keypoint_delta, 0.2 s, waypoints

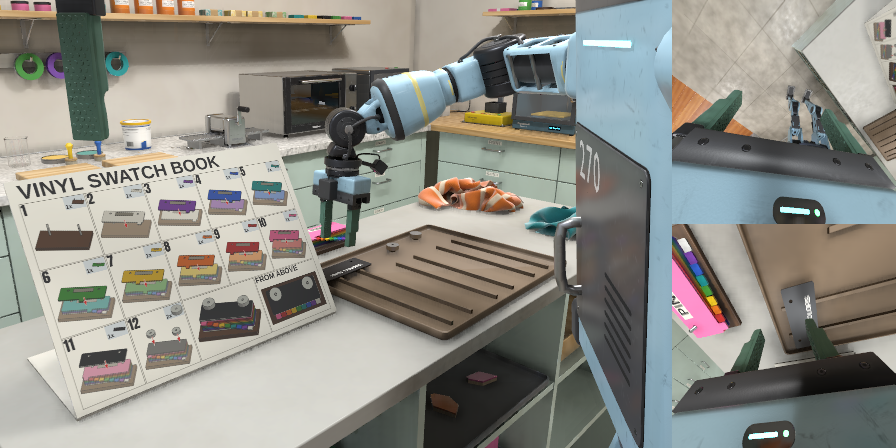R 3 364 1065, -7 100 -6, 69 0 -73, 58. L -166 49 307, 0 100 0, 19 0 98, 110. Base. Camera 434, 0 30 95, 100 0 0

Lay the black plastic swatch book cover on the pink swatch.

R509509475497500497496500496 L500500500 B500500500
